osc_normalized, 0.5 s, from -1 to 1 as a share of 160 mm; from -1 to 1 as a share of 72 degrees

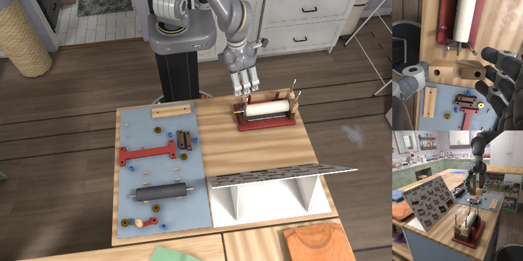R 449 215 254, -2 15 -99, 99 12 0, 80, tips 0 -54 176, 30 43 178, 0 50 178, -30 42 178. Base. Camera 1158 -5 1055, -54 4 -84, 13 99 -4

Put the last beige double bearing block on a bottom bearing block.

[0.012, 0.119, -0.041, 0.007, 0.004, -0.079, 0.14, 0.000, 0.000, 0.000, 0.000, 0.000, 0.000, 0.000, 0.000, 0.000, 0.000, 0.000, 0.000, 0.000, 0.000, 0.000]
